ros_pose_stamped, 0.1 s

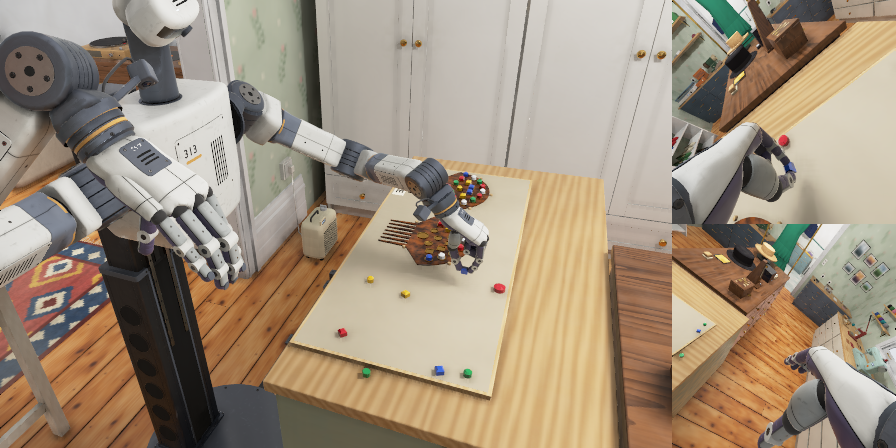R 400 -400 442, 0 0 -100, 100 0 0, 96, tips 15 -12 123, 21 106 124, 4 106 125, -13 107 122, -28 104 102. L 624 209 62, 0 0 -100, -100 2 0, 3, tips 15 -33 124, 16 -58 125, 7 -45 63, -10 -43 56, -22 -42 51. Base. Camera 738 -768 759, -34 78 -52, 92 38 -4
right_pose: {position: {x: 0.4000, y: -0.4001, z: 0.4421}, orientation: {x: -0.708, y: -0.707, z: 0.000, w: 0.000}}
right_gripper: {position: 0.0960}
right_thumb: {thumb_x: 0.0150, thumb_y: -0.0120, thumb_z: 0.1231}
right_index: {index_x: 0.0211, index_y: 0.1056, index_z: 0.1242}
right_middle: {middle_x: 0.0039, middle_y: 0.1063, middle_z: 0.1253}
right_ring: {ring_x: -0.0125, ring_y: 0.1067, ring_z: 0.1216}
right_little: {little_x: -0.0281, little_y: 0.1044, little_z: 0.1022}
left_pose: {position: {x: 0.6238, y: 0.2095, z: 0.0620}, orientation: {x: 0.699, y: -0.715, z: 0.001, w: 0.001}}
left_gripper: {position: 0.0031}
left_thumb: {thumb_x: 0.0150, thumb_y: -0.0333, thumb_z: 0.1240}
left_index: {index_x: 0.0158, index_y: -0.0581, index_z: 0.1250}
left_middle: {middle_x: 0.0067, middle_y: -0.0448, middle_z: 0.0632}
left_ring: {ring_x: -0.0104, ring_y: -0.0431, ring_z: 0.0558}
left_little: {little_x: -0.0219, little_y: -0.0415, little_z: 0.0511}
base: {forward: 0.0000, left: 0.0000, turn_left: 0.000}

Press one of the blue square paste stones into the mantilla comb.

right_pose: {position: {x: 0.3998, y: -0.4001, z: 0.4420}, orientation: {x: -0.708, y: -0.707, z: 0.000, w: 0.000}}
left_pose: {position: {x: 0.6036, y: 0.2645, z: 0.0618}, orientation: {x: 0.702, y: -0.712, z: 0.001, w: 0.000}}
left_gripper: {position: 0.0000}
left_thumb: {thumb_x: 0.0159, thumb_y: -0.0464, thumb_z: 0.1197}
left_index: {index_x: 0.0177, index_y: -0.0463, index_z: 0.1207}
left_middle: {middle_x: 0.0067, middle_y: -0.0448, middle_z: 0.0630}
left_ring: {ring_x: -0.0101, ring_y: -0.0426, ring_z: 0.0559}
left_little: {little_x: -0.0212, little_y: -0.0408, little_z: 0.0513}
base: {forward: 0.0000, left: -0.0001, turn_left: 0.000}
